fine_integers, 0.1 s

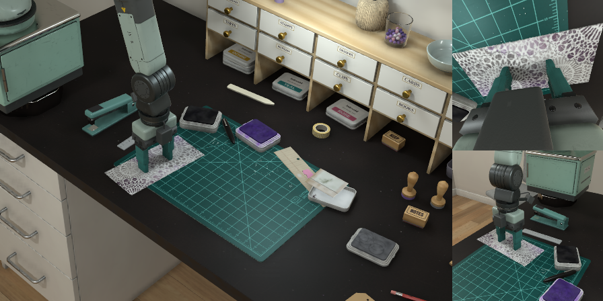R 446 38 16, 0 0 -100, -11 -99 0, 62. Camera 1435 -907 1180, -49 60 -64, 75 66 4
44562,3811,1596,-31365,1773,4,6209

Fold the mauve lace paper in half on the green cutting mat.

44558,3810,1296,-31354,1767,-31,5998
